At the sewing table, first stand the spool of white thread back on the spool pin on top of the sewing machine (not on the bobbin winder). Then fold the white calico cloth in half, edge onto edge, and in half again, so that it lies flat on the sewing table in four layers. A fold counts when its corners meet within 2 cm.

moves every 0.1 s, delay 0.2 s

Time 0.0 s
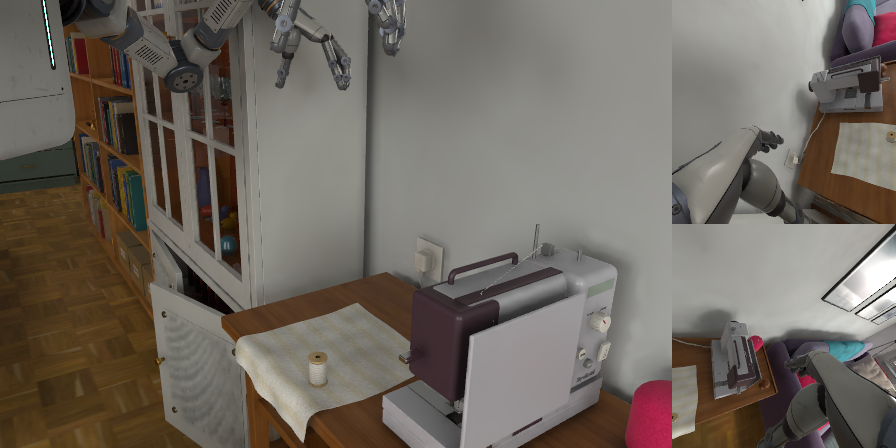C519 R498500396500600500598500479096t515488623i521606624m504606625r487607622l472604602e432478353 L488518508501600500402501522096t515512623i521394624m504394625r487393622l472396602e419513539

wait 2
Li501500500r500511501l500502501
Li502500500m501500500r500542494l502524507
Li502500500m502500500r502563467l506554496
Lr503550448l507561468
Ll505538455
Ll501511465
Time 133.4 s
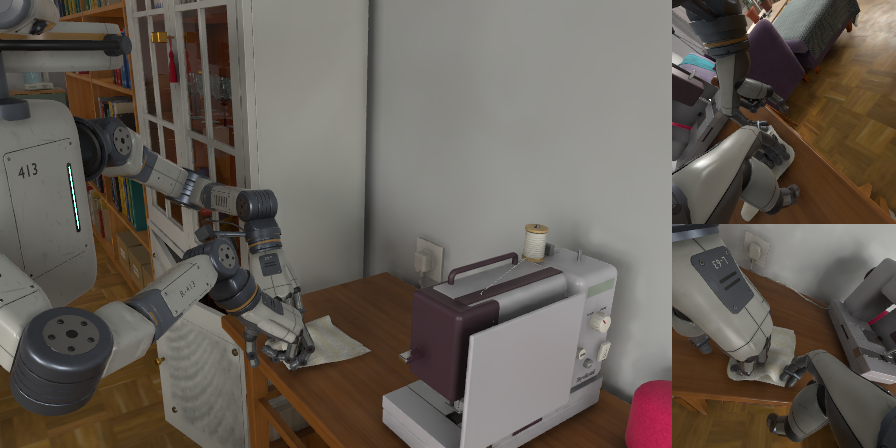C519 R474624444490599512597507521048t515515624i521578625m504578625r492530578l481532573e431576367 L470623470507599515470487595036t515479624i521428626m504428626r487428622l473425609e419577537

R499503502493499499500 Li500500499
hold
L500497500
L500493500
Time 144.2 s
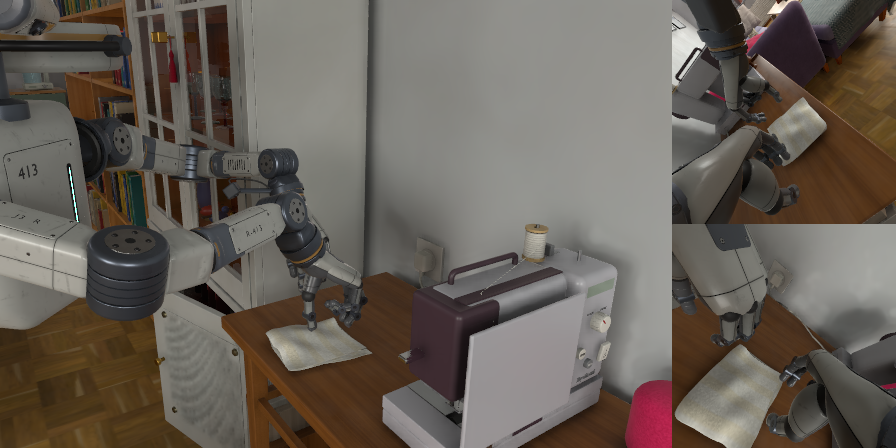C519 R496609453494600496586507550048t515515624i521578625m504578625r492530578l481532573e443559383 L482607488503599516454488588036t515479624i522428625m504428626r488428622l473425609e420564543

hold
hold
R497492496t500494500i500506500m500506500r498509520l499505515 L494492499t500506500i499494500m500494500r500494500l500494500
R493483490t500487500i500513500m500513500r494551544l495527535 L488483499t500518500i499482500m500483500r500482500l500486500
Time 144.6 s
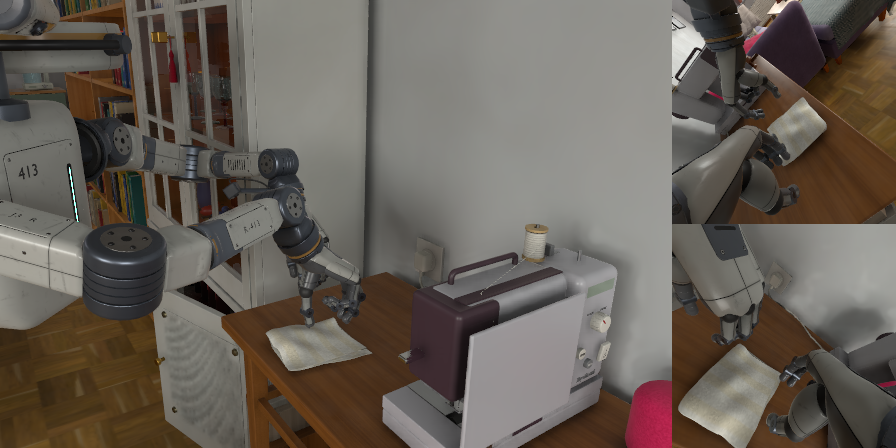C519 R496608452494600496586507550048t515515624i521578625m504578625r492530578l481532573e443558382 L482607488503599516454487588036t515479624i522428625m504428626r488428622l473425609e420564543

R491474485r495554538l492553534 L483474498i500482500m500483500r500482500l500486500
R489469483t500493500r498546518l491552517 L480469497
R488467482r501519502l497529501 L478468497
R488469483r501509500l500512497 L478469497l500497499
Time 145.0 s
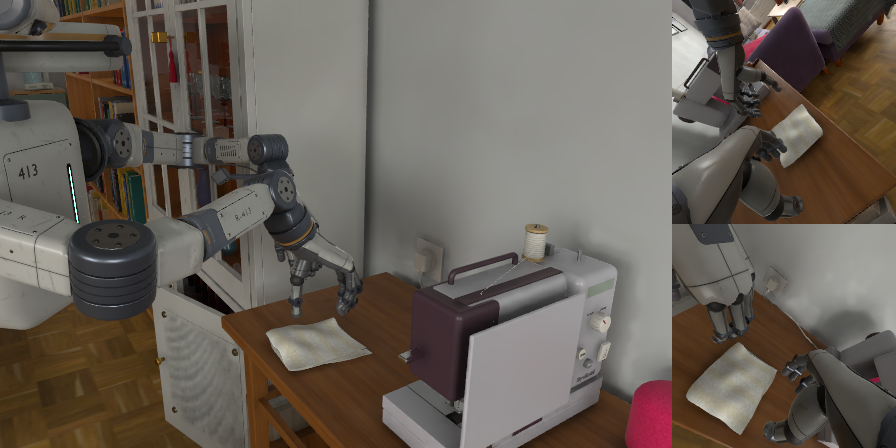C519 R492599447494600496586507550071t515504624i521590625m504590625r486578621l474572611e442556377 L476599487504599516454488588068t515495624i521411625m504412626r487410622l472410609e417558546

R491475486 L483475498500500500500
R494482490r500502500 L488483499
R497490494 L493491500
hold
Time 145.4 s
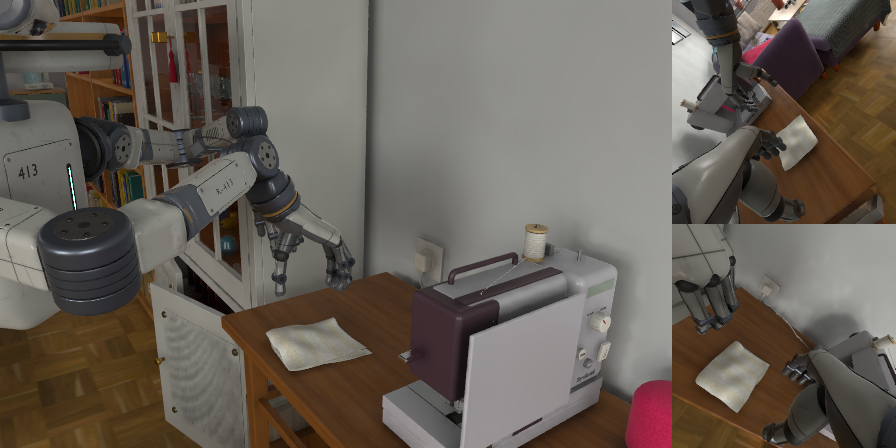C519 R488587440494600496586507550073t515503624i521591625m504590625r487591621l473592608e441550369 L468587486504599516454488588072t515497624i521409625m504410626r487409622l472407608e414557547

hold
hold
hold
hold
